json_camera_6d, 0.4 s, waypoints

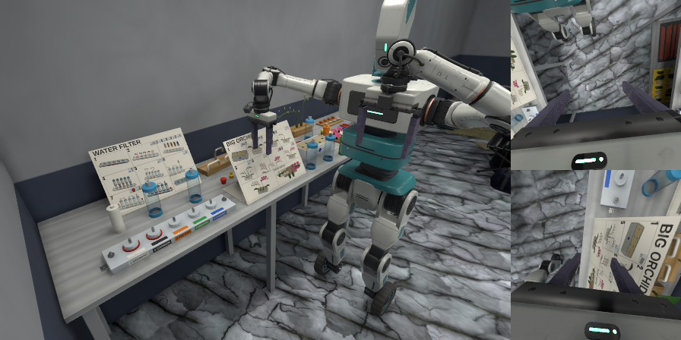R 29 -93 1165, 3 88 48, -67 -34 66, 74. L 372 -69 796, 2 88 48, 67 34 -66, 128. Base. Camera 1516, -2 -88 -48
{"right": {"position": [0.029, -0.093, 1.165], "rotation": [-0.744, 0.338, -0.577, -0.668, -0.342, 0.661], "gripper": 0.074}, "left": {"position": [0.372, -0.069, 0.796], "rotation": [0.746, -0.335, 0.575, 0.666, 0.343, -0.663], "gripper": 0.128}, "base": [0.000, 0.000, 0.000]}

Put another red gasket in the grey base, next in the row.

{"right": {"position": [0.029, -0.093, 1.165], "rotation": [-0.744, 0.339, -0.576, -0.668, -0.342, 0.661], "gripper": 0.074}, "left": {"position": [0.372, -0.069, 0.796], "rotation": [0.746, -0.335, 0.576, 0.666, 0.343, -0.663], "gripper": 0.128}, "base": [-0.127, 0.000, 0.000]}
